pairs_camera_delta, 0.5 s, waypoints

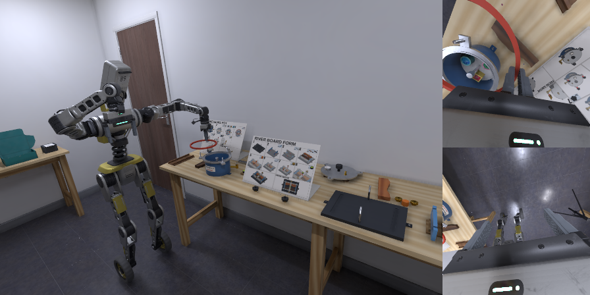R -451 -50 1059, 8 94 33, -63 31 -71, 110. L -111 -67 1740, 8 94 33, 18 -34 92, 9. Base. Camera 699, -9 -94 -33

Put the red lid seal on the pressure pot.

R: position x=+0 y=+0 z=+0 | L: position x=+61 y=+30 z=-55 rotation rx=-1.2 ry=-13.5 rz=-4.6 grip=-9
